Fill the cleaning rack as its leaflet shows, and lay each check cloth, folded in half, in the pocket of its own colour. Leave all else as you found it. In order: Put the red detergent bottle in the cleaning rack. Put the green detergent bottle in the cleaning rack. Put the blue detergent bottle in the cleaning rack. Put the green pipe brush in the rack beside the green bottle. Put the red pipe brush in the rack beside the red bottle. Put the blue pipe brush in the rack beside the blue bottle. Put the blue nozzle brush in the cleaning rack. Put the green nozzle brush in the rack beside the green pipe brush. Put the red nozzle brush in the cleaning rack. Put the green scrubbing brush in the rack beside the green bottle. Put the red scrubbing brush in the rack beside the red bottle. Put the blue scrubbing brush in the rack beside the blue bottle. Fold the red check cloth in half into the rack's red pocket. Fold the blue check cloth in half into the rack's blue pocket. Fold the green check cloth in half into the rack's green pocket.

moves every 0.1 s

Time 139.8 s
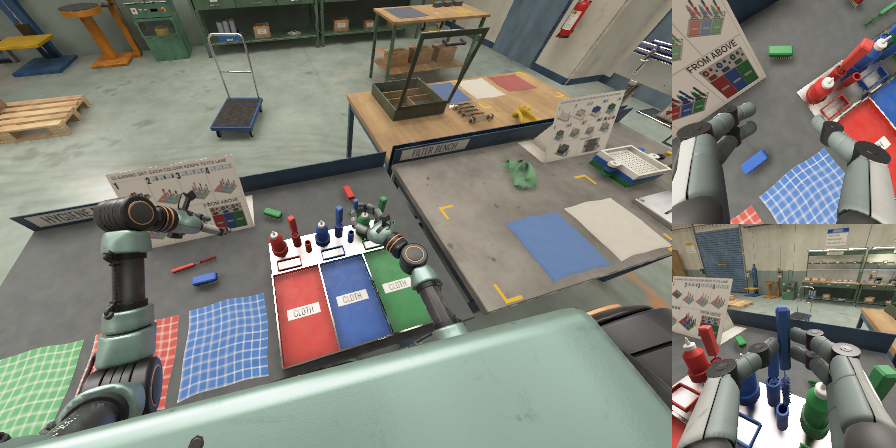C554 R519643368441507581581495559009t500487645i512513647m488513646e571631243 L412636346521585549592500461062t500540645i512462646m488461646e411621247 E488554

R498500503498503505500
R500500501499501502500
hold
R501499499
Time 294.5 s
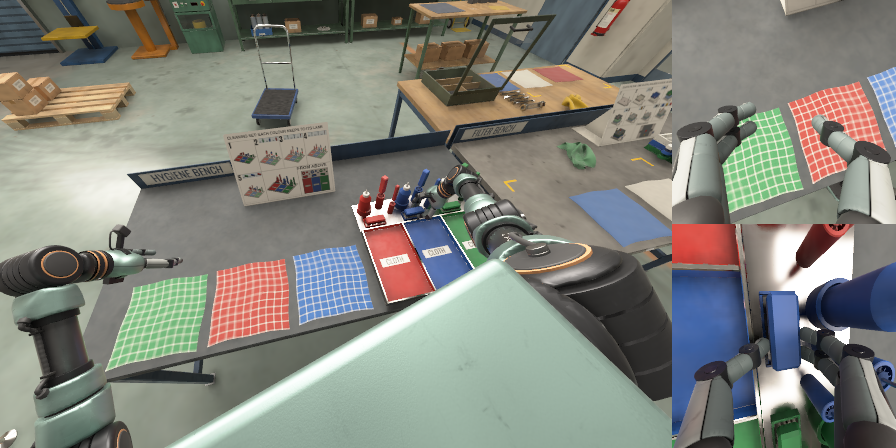C554 R588683401470594518479475595030t500476645i512524647m488523646e586598319 L386636319507585552599500486062t500540645i512462646m488461646e410621223 E473554

Rt500497500i500503500m500503500
Rt500496500i500504500m500504500
Rt500493500i500505500m500505500
Rt500491501i500503500m500504500
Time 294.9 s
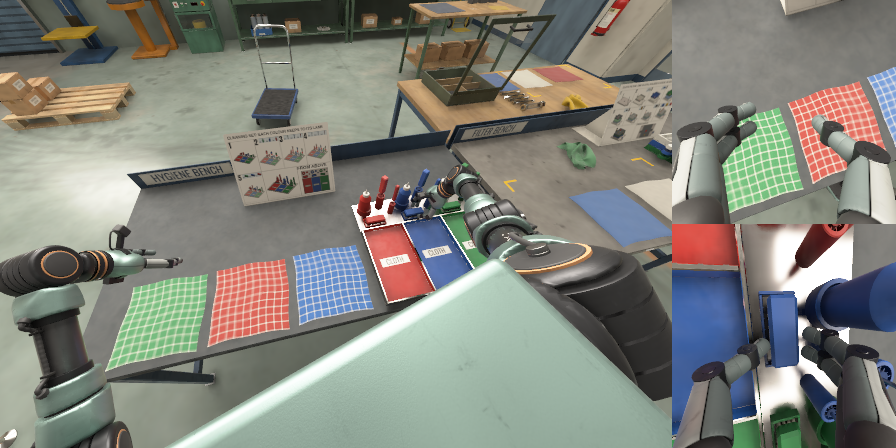C554 R588683401470594518479475595036t500475644i512529647m488527646e586598319 L386636319507585552599500486062t500540645i512462646m488461646e410621223 E473554

Rt500490501m500503500
Rt500490501
Rt500489501
hold
Rt500489502
Rt500488502
Rt500488502
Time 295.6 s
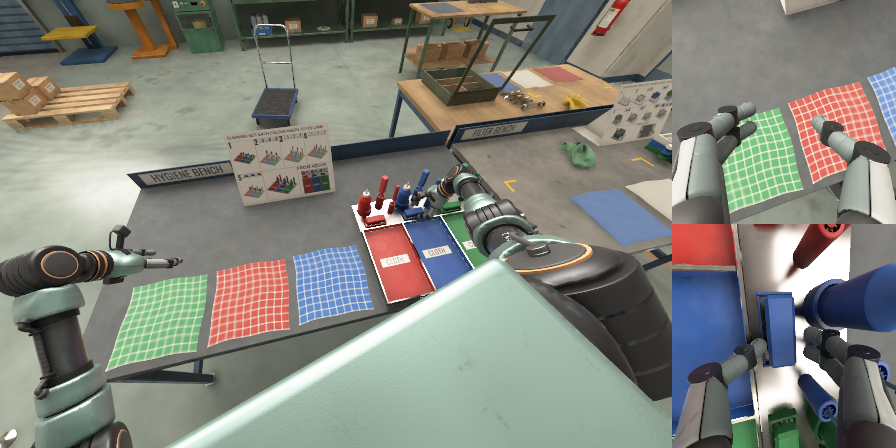C554 R588683401470594519479475595041t500472645i512529647m488529646e586598319 L386636319507585552599500486062t500540645i512462646m488461646e410621222 E473554

Rt500487502
R501496495 L501501499t500495500i500505500m500505500
R501487496t500487502 L504505502499501501500
R500477494t500487501 L509509504497503502500t500495500m500505500
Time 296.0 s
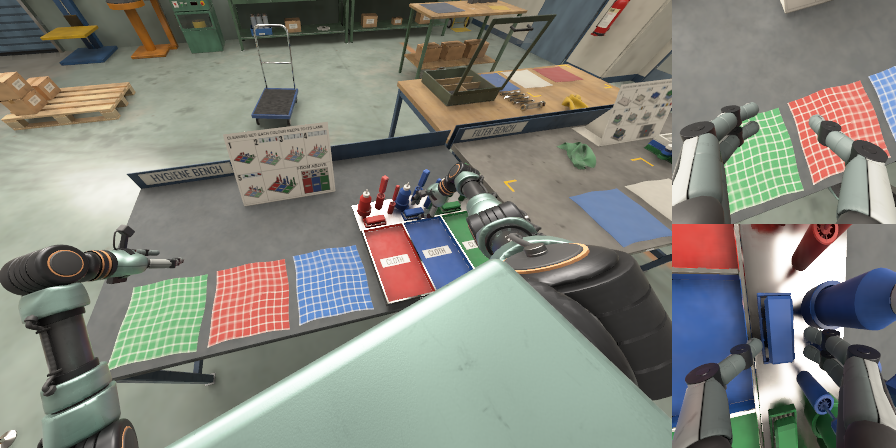C554 R588680401470594518479475595049t500463646i512529647m488529646e588598317 L387638320507586551599501485054t500536645i512465646m488465646e411622223 E473554

R498469491t500491501 L512512507496504503500t500497500
R492469485499499499500t500504500 L513515508496505504500t500499500m500501500
R483475476498497497500t500509499 L513518509495506504500t500494500i500505500m500505500
R476483468497496496500t500509499 L513518510495506503500t500499500i500501500m500501500
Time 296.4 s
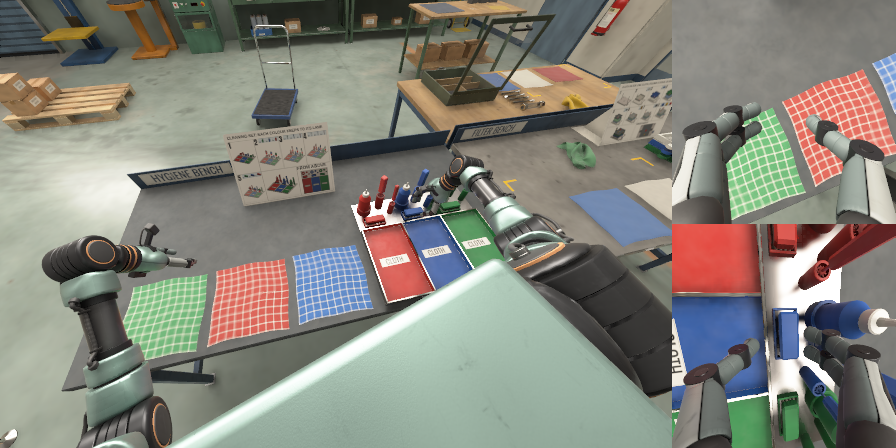C554 R583669393473595516476478595047t500465646i512529647m488530646e599599307 L392645324507589544597505476047t500532645i512468646m488468646e419624231 E473554

R471486463497496496500 L513518510495507503500t500501500
R467487463496496496500 L513517508495508503500
R462491470496496497500 L512516508494509503500
R457496480497497497500t500501500 L511515507494508503500
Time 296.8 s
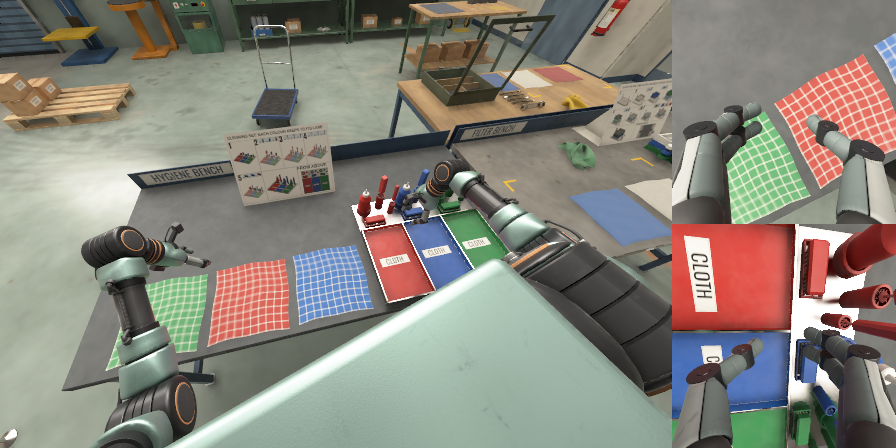C554 R569665380478597510470484594044t500468646i512529647m488530646e607598299 L398652328508593536593506465050t500534645i512467646m488468646e427623239 E473554

R453500487497497497500 L510514508495508503500
R450501489498497497500 L510514508495509503500
R451501489498498497500 L509513507496509502500
R452501488498498497500 L509511505496509502500
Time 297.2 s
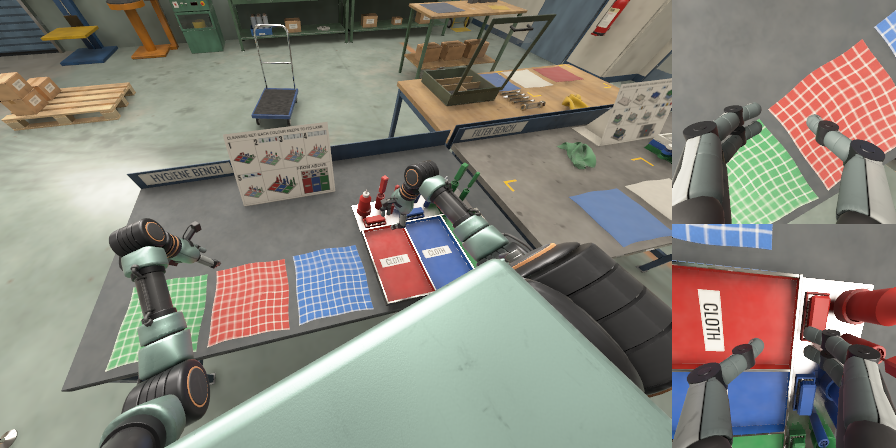C554 R549666375483598506466489593044t500469646i512529647m488530646e593610298 L402659331508596528588506452050t500534645i512467646m488467646e431621245 E473554

R451501488498497497500 L510511505496509502500
R453501489498497497500 L509511505496509502500
R452501489498497497500 L509511506496509502500
R451501489498497497500 L508511506496509502500
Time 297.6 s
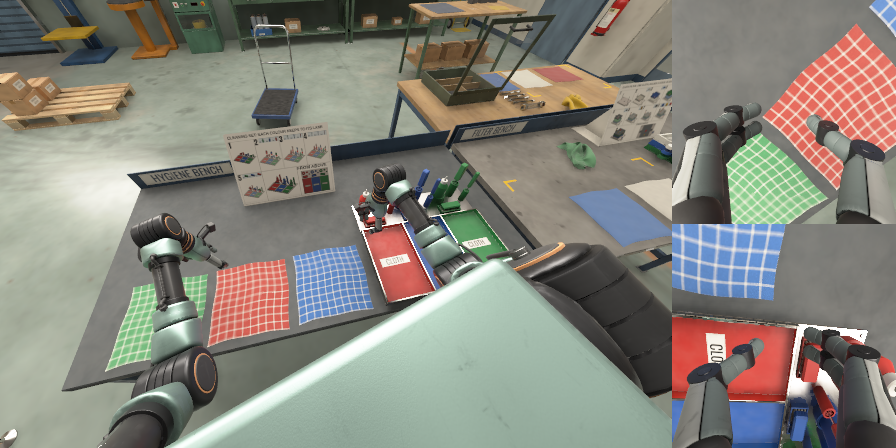C554 R528667371487599502462493592044t500469646i512529647m488530646e573620298 L406664334509597521580505440050t500534645i512467646m488467646e434619250 E473554

R451502489497498497500 L508510506496509502500
R452503489498498497500 L508510505496509502500
R452504491498498497500 L508510505496509501500
R452506493499498497500 L508509504496509501500
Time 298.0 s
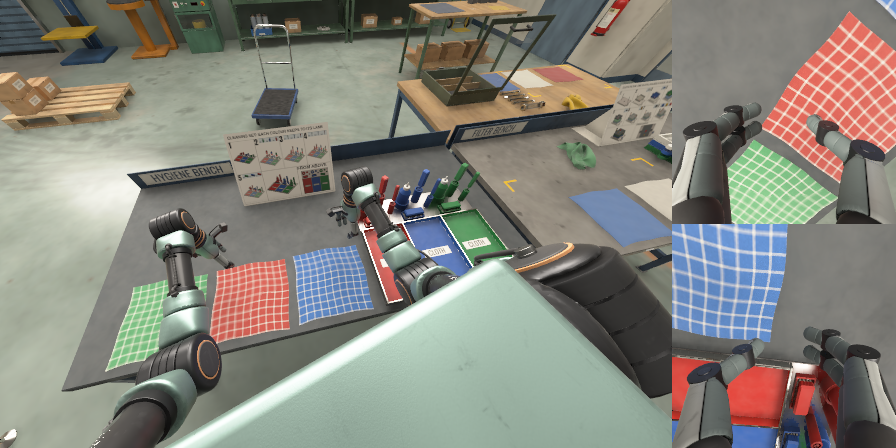C554 R511669367491600498459498591044t500469646i512529647m488530646e550624297 L409668337509599514572503431050t500534645i512467646m488467646e436616255 E473554

R451507495499498498500 L508509504497510502500
R453508496499499499500 L508509505497510502500
R452508497499499499500 L508509505496510502500
R452509497499498498500 L507508505496509501500
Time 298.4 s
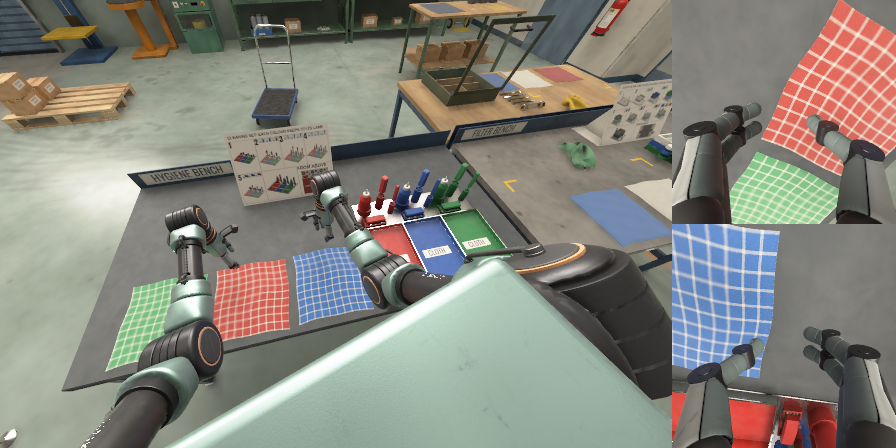C554 R487673366494600496457501590044t500469646i512529647m488530646e531620297 L413673339508599506560500420050t500534645i512467646m488467646e437612260 E473554

R453509497 L507508504497509501500
R454508496500499499500 L508508504497510501500
R460506496500499499500 L507507503498509501500
R466505497499499499500 L505505503498507501500
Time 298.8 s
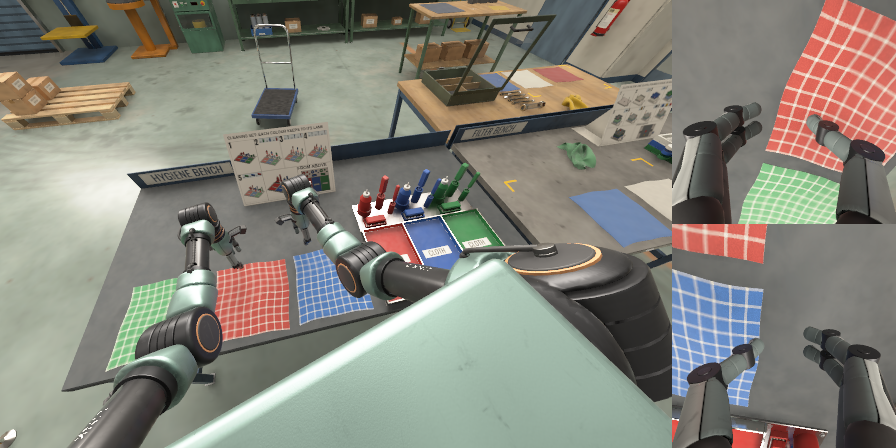C554 R469677364497600495455503589044t500469646i512529647m488530646e517612301 L416677341507600501549497413050t500534645i512467646m488467646e437608265 E473554

R476504498 L504504501498504501500
R484502498 L504501501499503501500
R494500498 L503500499
hold
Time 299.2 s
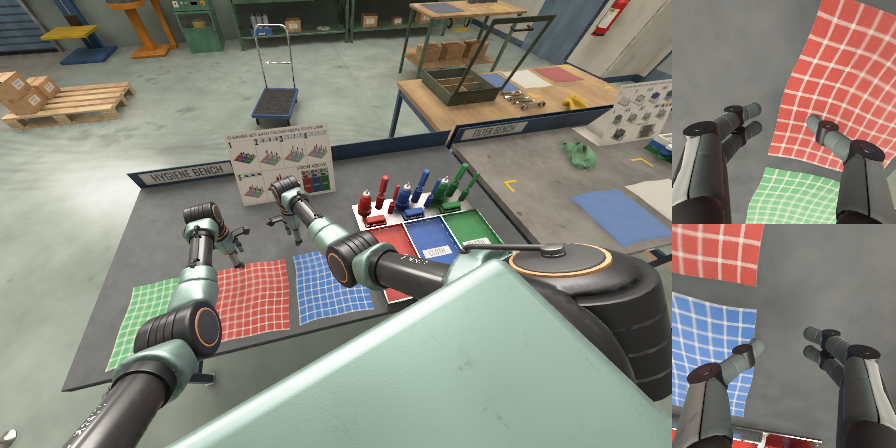C554 R463678364497600494455504589044t500469646i512529647m488530646e512606304 L417678342506600499545496411050t500534645i512467646m488467646e437606266 E473554

R501499498
hold
hold
hold
hold
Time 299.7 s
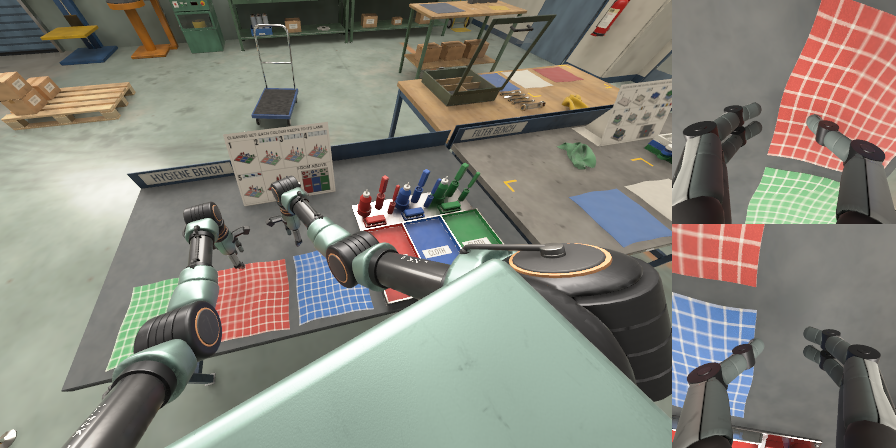C554 R463678364497600494455504589044t500469646i512529647m488530646e512607304 L417678342506600499546496411050t500534645i512467646m488467646e437606267 E473554

R502499500
hold
hold
hold
B498503498
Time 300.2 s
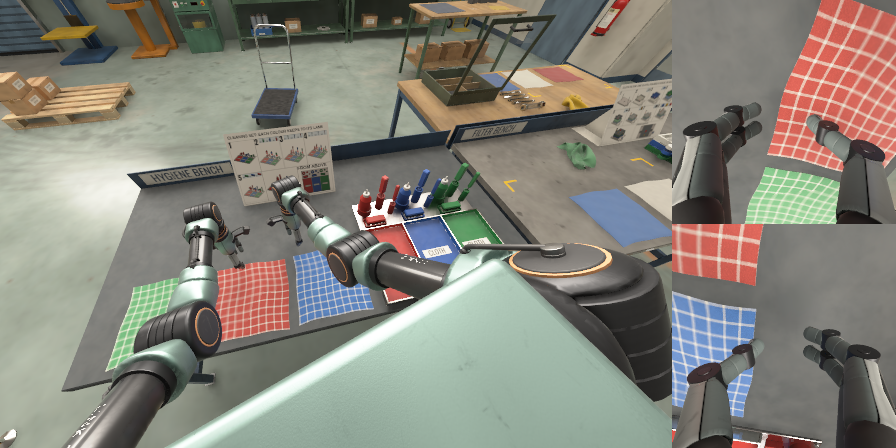C554 R463678364497600494455504589044t500469646i512529647m488530646e512606304 L417678342506600499546497411050t500534645i512467646m488467646e437606267 E473554

B494511494
B488521488
B482532481
B477542475
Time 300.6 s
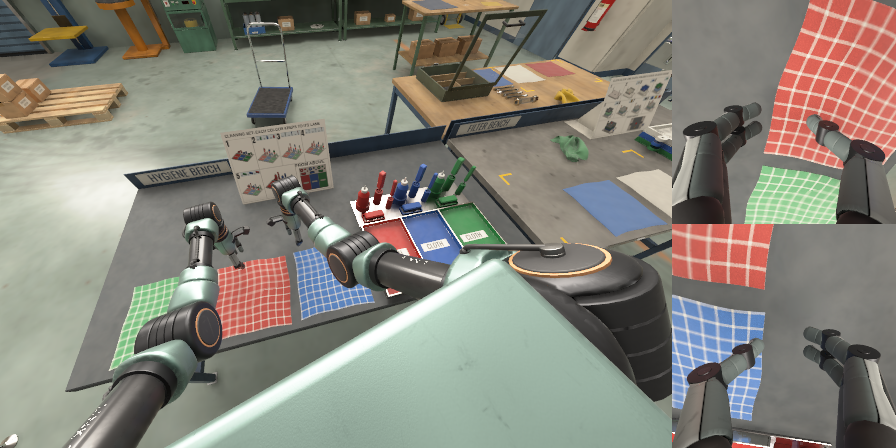C554 R463679363496600494455504589044t500469646i512529647m488530646e511607302 L416678341506600499546496411050t500534645i512467646m488467646e436606264 E473554

B473549471
B471553469
B469556468
B469558466
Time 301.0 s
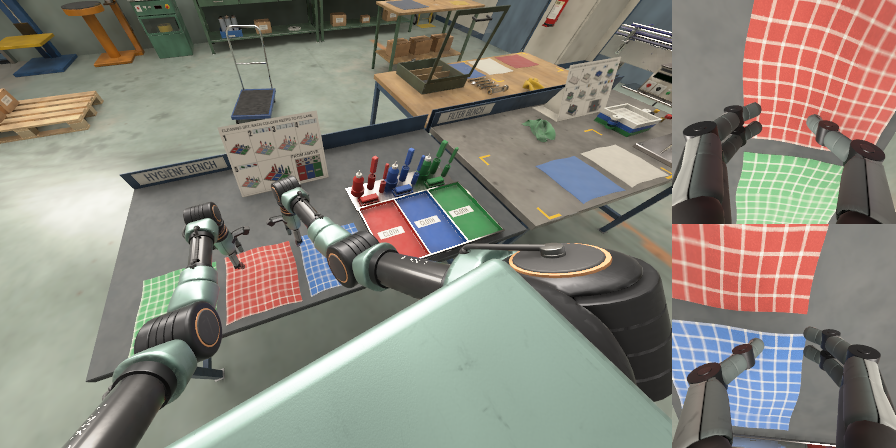C554 R463678365497600494455504589044t500469646i512529647m488530646e512607305 L417678342506600499546497411050t500534645i512467646m488467646e437606267 E473554

B469558466
B471553468
B474548472
B478540476
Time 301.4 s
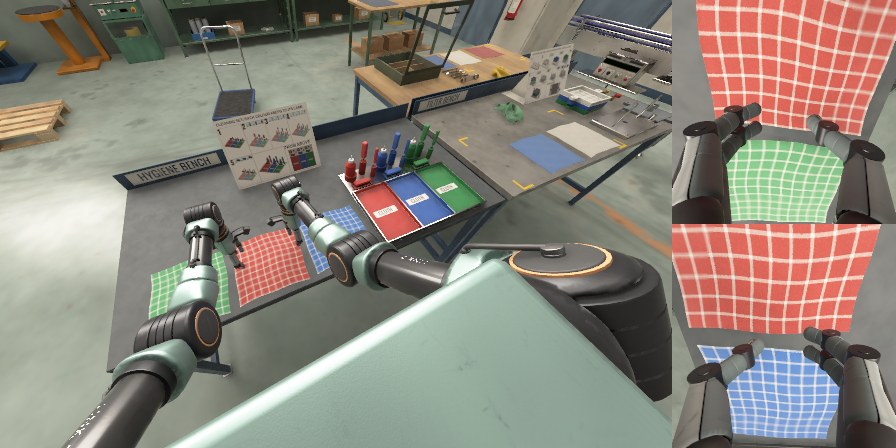C554 R463678365497600494455504589044t500469646i512529647m488530646e513607306 L417678342507600500546497411050t500534645i512467646m488467646e437606268 E473554

B482532481
B488522487
B494512493
hold
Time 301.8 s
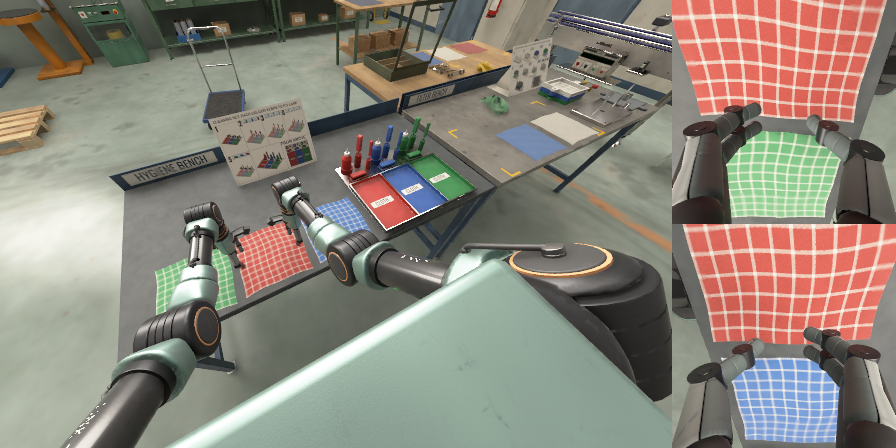C554 R463678365497600494455504589044t500469646i512529647m488530646e513606306 L417678342507600500546497411050t500534645i512467646m488467646e437605268 E473554

hold
hold
hold
hold
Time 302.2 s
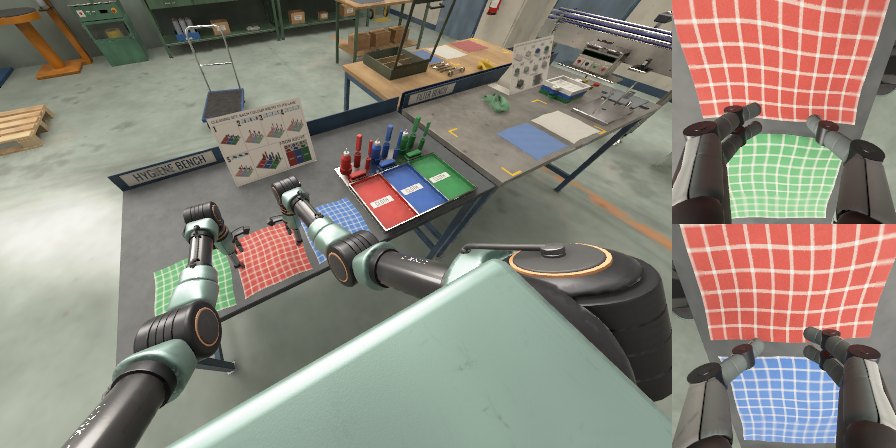C554 R463679364497600494455504589044t500469646i512529647m488530646e512606304 L417678341506600499546496411050t500534645i512467646m488467646e436606266 E473554

hold
L500499498
hold
hold
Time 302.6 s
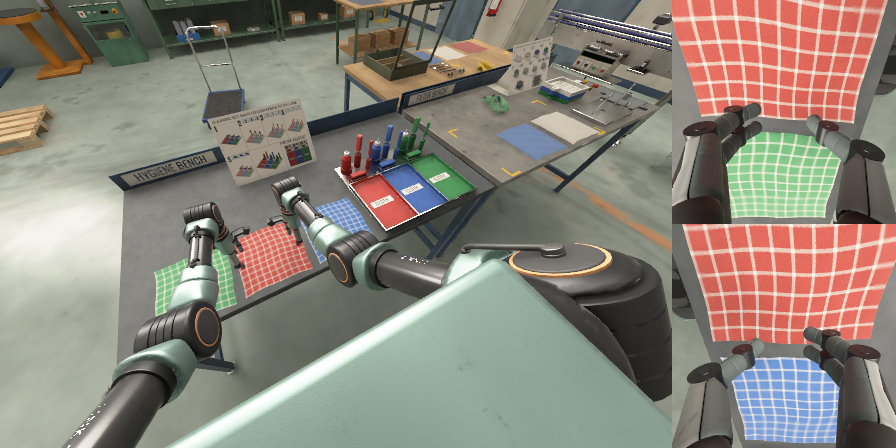C554 R463678365497600494455504589044t500469646i512529647m488530646e512606305 L417678342506600499546497411050t500534645i512467646m488467646e437606267 E473554

hold
E503500
E522500
E551500
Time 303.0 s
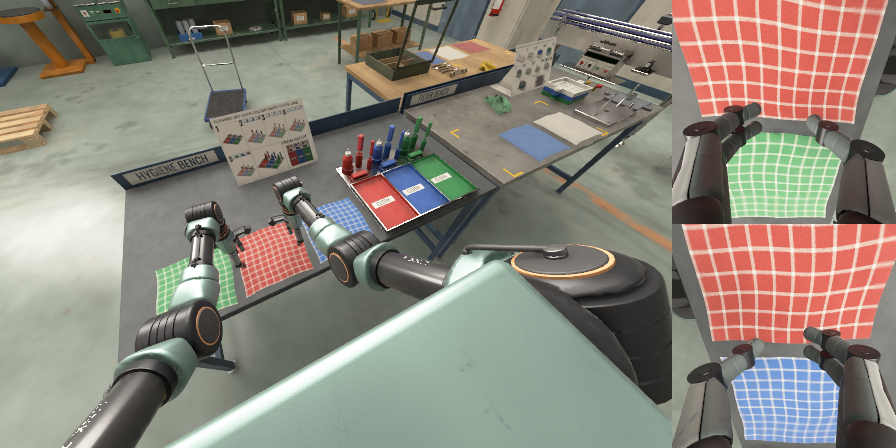C554 R466678365497600494457504590044t500469646i512529647m488530646e514607304 L419678343506600499544497410050t500534645i512467646m488467646e437606268 E474554

E581500
E594500
E586500
E557500
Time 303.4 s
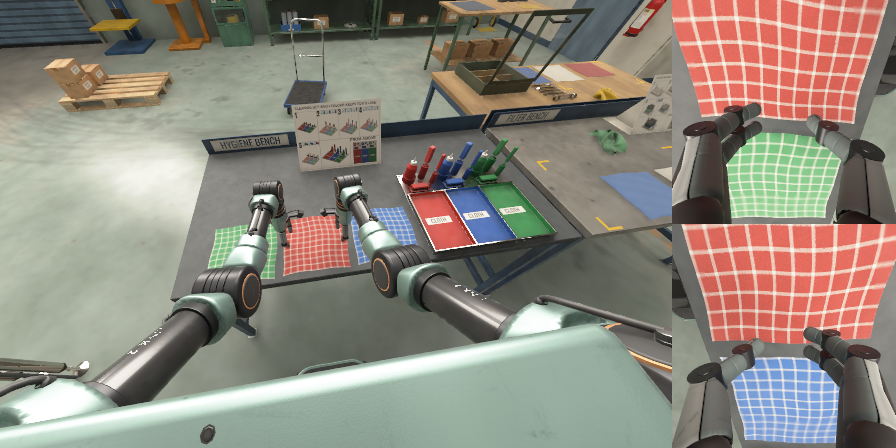C554 R513679369495600496490504599044t500469646i512529647m488530646e537606296 L462678365506600497510496401050t500534645i512467646m488467646e453606288 E494554

hold
hold
hold
hold
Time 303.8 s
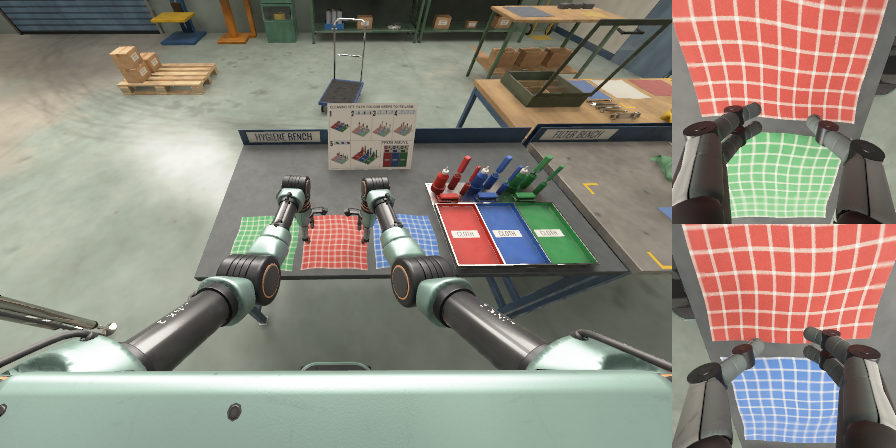C554 R527678367494600496500504600044t500469646i512529647m488530646e544606292 L476678368505600497500496400050t500534645i512467646m488467646e459606292 E500554

hold
hold
R499508499501500499500t500497500i500504500m500503500 L500509499501500501500
R499517500502500498500 L499519499502501502500
R499522501503500498500i500503500m500503500 L499523500502501502500
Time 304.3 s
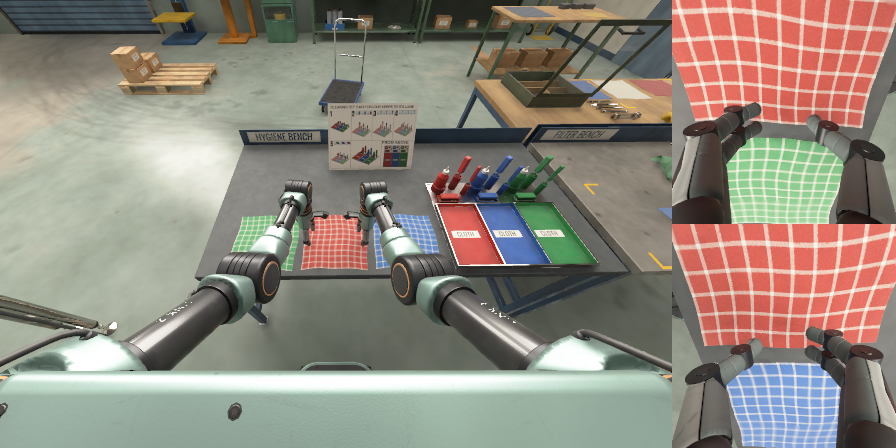C554 R527682368496600497500503600047t500467646i512532647m488531646e544606293 L475682368504600498500498400050t500534645i512467646m488467646e459605293 E500554

R498519501503500499500 L499520500503500501500
R499512500502500499500 L499512499502500501500
hold
hold
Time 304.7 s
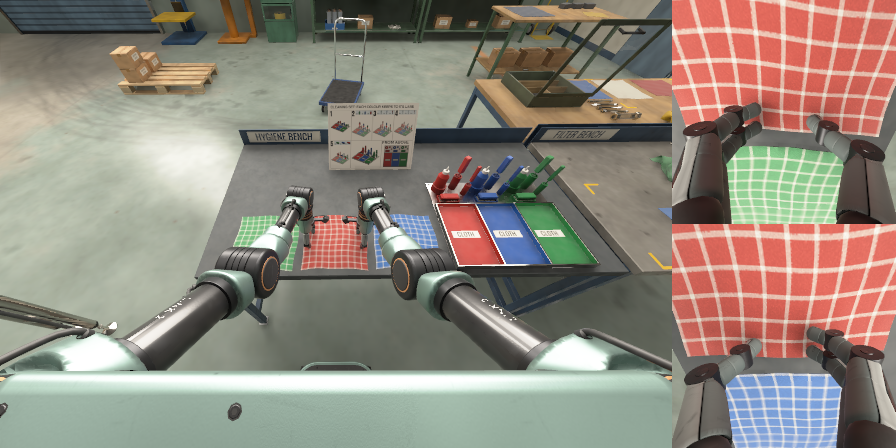C554 R527688369497600500500500600049t500466646i512533647m488533646e544604294 L475688369502600500500500400050t500534645i512467646m488467646e459603295 E500554

hold
hold
L500499498
R500499498
R500500498 L500500498
